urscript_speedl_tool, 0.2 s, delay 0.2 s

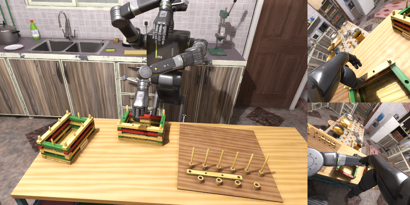R 62 304 1100, 0 100 0, -26 0 -97, 96, tips 15 -12 123, 21 106 124, 4 106 125, -13 107 122, -28 104 102. L -69 630 850, 2 100 -1, 18 1 98, 34, tips 14 -22 124, 24 -71 125, 6 -71 126, -10 -40 66, -22 -39 60. Base. Camera 806, 1 54 84, 100 -2 0

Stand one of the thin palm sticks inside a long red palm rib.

speedl(in_tool([0.003, 0.023, 0.006, 0.02, 0.00, 0.00]), a=5) # right
rq_move(0) # right
set_thumb([0.000, 0.000, 0.000]) # right
set_index([0.000, 0.000, 0.000]) # right
set_middle([0.000, 0.000, 0.000]) # right
set_ring([0.000, 0.000, 0.000]) # right
set_little([0.000, 0.000, 0.000]) # right
speedl(in_tool([-0.003, -0.016, 0.011, -0.02, 0.02, 0.05]), a=5) # left
rq_move(165) # left
set_thumb([0.000, 0.000, 0.000]) # left
set_index([0.000, 0.000, 0.000]) # left
set_middle([0.000, 0.000, 0.000]) # left
set_ring([0.000, 0.000, 0.000]) # left
set_little([0.000, 0.000, 0.000]) # left
set_base([0.183, 0.025, 0.00])
